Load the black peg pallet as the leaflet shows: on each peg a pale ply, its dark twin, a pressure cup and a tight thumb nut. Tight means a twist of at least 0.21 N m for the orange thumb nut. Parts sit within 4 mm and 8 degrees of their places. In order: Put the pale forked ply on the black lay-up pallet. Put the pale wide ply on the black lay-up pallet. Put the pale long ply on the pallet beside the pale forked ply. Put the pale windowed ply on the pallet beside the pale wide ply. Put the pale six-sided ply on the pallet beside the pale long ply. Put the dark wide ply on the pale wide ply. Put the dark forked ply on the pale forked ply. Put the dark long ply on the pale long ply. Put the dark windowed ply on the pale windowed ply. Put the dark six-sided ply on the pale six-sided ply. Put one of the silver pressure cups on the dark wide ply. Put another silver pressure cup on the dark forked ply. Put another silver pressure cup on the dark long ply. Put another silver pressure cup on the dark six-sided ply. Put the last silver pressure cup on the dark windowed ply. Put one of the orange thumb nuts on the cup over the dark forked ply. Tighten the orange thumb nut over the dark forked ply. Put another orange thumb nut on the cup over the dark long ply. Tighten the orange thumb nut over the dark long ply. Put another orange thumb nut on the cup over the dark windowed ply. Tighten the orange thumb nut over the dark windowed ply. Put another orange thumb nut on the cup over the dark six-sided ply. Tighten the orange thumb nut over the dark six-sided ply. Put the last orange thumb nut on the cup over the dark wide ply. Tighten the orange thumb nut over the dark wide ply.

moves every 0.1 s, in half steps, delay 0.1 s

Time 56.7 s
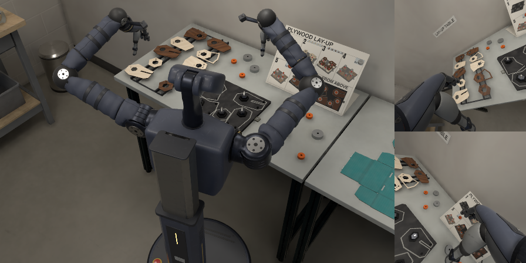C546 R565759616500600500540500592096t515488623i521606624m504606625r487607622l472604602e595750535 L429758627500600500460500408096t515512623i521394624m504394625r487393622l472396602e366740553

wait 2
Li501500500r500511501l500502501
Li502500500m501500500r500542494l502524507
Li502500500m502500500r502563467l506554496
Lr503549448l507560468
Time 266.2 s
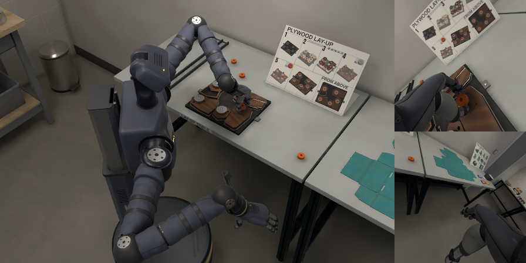C546 R534802425500600500600500507096t515488623i521606624m504606625r487607622l472604602e439768387 L540824594500600500424500435024t516475624i524436626m506435625r490457556l478458551e491748645

L498502500500604500500
L498502500500596500500
L498502500498588500500
L498502500498580500500
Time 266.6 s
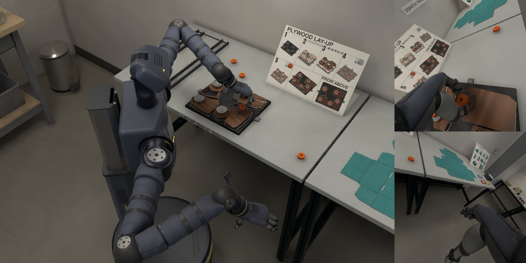C546 R534802425500600500600500507096t515488623i521606624m504606625r487607622l472604602e439768387 L540824594500600501401500515024t516475624i524436626m506435625r490457556l478458551e466762660

L498502500498574500500t500482495m499506498e468508509
L500502500498572500500
L500502500498572500500e498514502
L500502502498570502500
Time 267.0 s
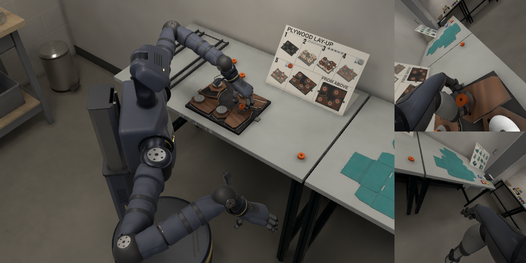C546 R534802425500600500600500507096t515488623i521606624m504606625r487607622l472604602e439768387 L540824594501600501420500560024t516475624i524436626m505435625r490457556l478458551e462763661

L500502502500574502500e528520495
L500502502500582502500e540528492
L500502502498588502500
L500502502498596502500
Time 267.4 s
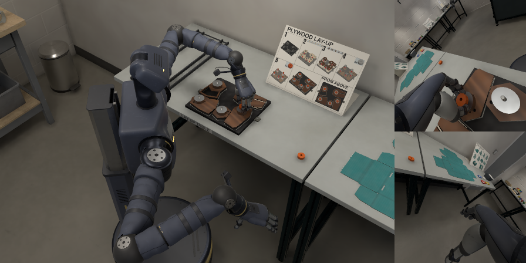C546 R534802425500600500600500507096t515488623i521606624m504606625r487607622l472604602e439768387 L540824594501600501467499595024t516475624i524436626m505435625r490457556l478458551e467767660

L500502500500606502500t499483496
L500502500500610502500
L500502502500610504500
L500502500500610504500e588496444
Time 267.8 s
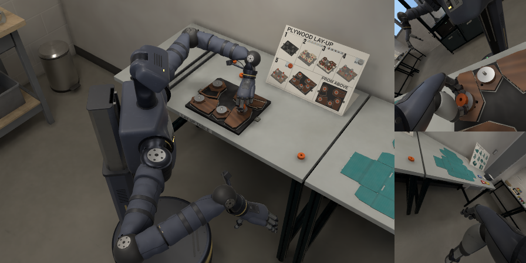C546 R534802425500600500600500507096t515488623i521606624m504606625r487607622l472604602e439768387 L539825594501600500554500584024t515474624i524436626m505435625r490457556l478458551e488769651

L500502500502612502500
L500502500502612502500e566488445
L500502500502610502500e558478445
L500502500502610502500e546456448
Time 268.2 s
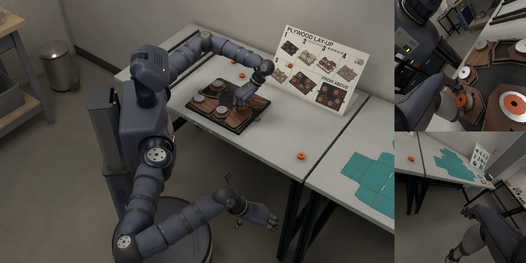C546 R534802425500600500600500507096t515488623i521606624m504606625r487607622l472604602e439768387 L539825595501600499599499515024t515475624i524437626m505435625r490457556l478458551e502766640

L500500500502610502500e534450455
L500500500502600502500e522450463
L500502500502582502500
L498500498502548502500
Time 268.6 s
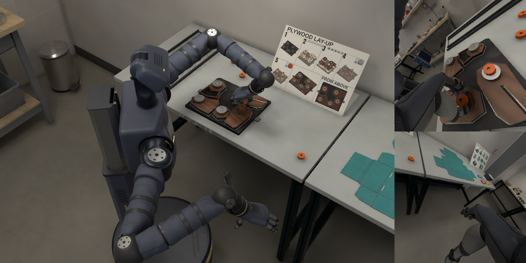C546 R534802425500600500600500507096t515488623i521606624m504606625r487607622l472604602e439768387 L540825595500600500583500444024t515475624i524437626m505435625r490457556l478458551e507756632

L498500500500516502500
hold
L498500498500500500500
Lt500485496i499508497m501505498
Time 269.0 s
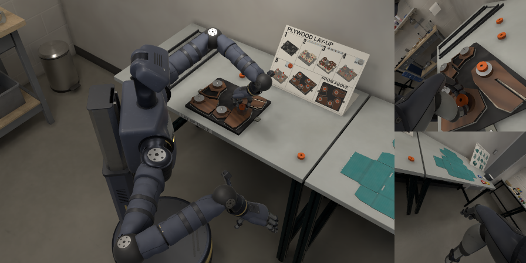C546 R534802425500600500600500507096t515488623i521606624m504606625r487607622l472604602e439768387 L540825595500600500579500438024t515475624i524437626m505435625r490457556l478458551e508756632

L498502498500498500500t500494499i499503499m500502499
L498500498500494500500t500501500i500499500m500499500
L500500498500482500500t500502500i500498500m499498500e500494498
L500500498500464500500t500503500i500497500m500497500
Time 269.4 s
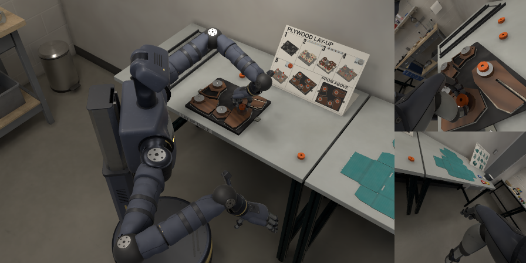C546 R534802425500600500600500507096t515488623i521606624m504606625r487607622l472604602e439768387 L539825595500600500583500444028t515477625i525435626m505434625r490457556l478458551e508756632

L500500498500434500500t500504500i500496500m500496500
L500500500500406500500i499491500m500495501r500501502l500500502e483510523
L500500502500392500500t500501500i499493500m501496501r500502506l501502505
L500500500500390500500i499496499m501497500r500501504l501503506e460508544
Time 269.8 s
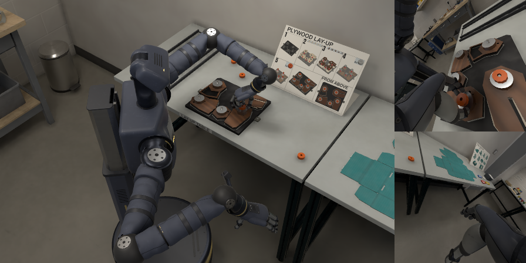C546 R534802425500600500600500507096t515488623i521606624m504606625r487607622l472604602e439768387 L540825594500600501600500505038t515481625i524427626m505428626r490458558l478458553e504758636

L500500500498390500500t500499500r500503504l500501503
L500498500498388500500i500501500r500502504l500500502e438510557
L498500500498388500500l500500502
L500498502500390498500e416502558
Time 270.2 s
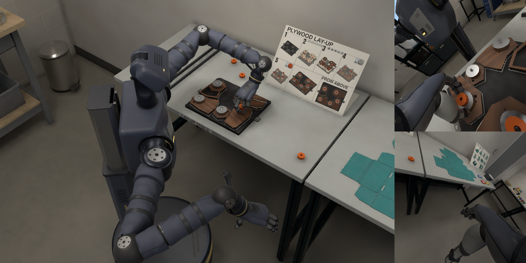C546 R534802425500600500600500507096t515488623i521606624m504606625r487607622l472604602e439768387 L540825594500600500570500571038t515480625i523427625m506427625r490461563l478460557e496760644

L500498502500390498500r500500502
L500498500500390498500r500499502l501500501
L500500500498396498500e416506538
L500500500498404498500
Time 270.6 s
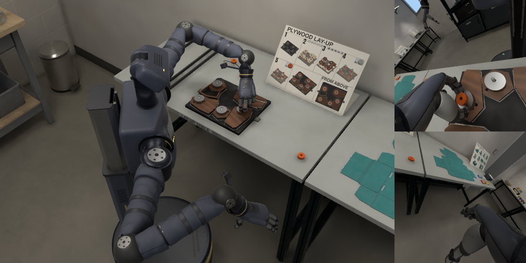C546 R534802425500600500600500507096t515488623i521606624m504606625r487607622l472604602e439768387 L540825594499600501484499599038t515480625i524427626m506427625r490460566l479460559e473761657

L498498498500412498500l500501501
L498498498500420498500
L500498498500426498500
L500500498500430500500e480518507
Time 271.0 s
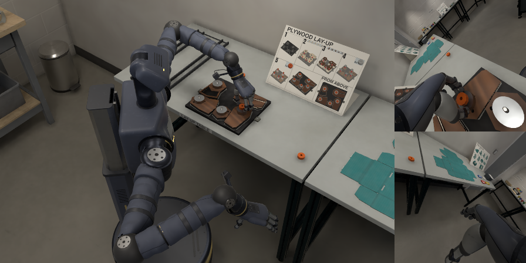C546 R534802425500600500600500507096t515488623i521606624m504606625r487607622l472604602e439768387 L540825594500600500434500575038t515480625i524427626m506427625r490460566l479461560e464762660

L500500498500430500500e492524504
L500500502500428500500e506524500
L502498502500424500500
L502500500500418500500
